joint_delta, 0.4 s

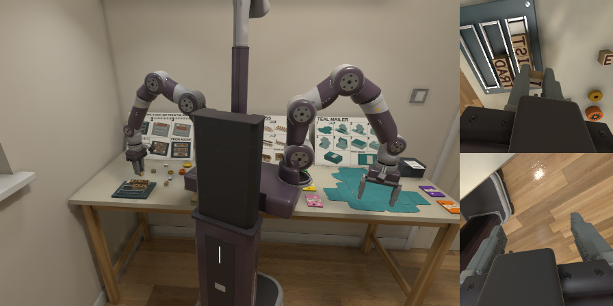R joints 75 -4 42 107 0 36 -75, 140 -476 147, 0 0 -100, 0 -100 0, 94. L joints 100 27 24 99 1 30 -8, -7 566 79, 1 0 -100, 100 6 1, 21. Torso joints 684. Base. Camera -788 -321 674, 82 40 -41, 44 -90 1

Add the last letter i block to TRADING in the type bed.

R500500500500499499501500 L587560486434483521609495 B500500500
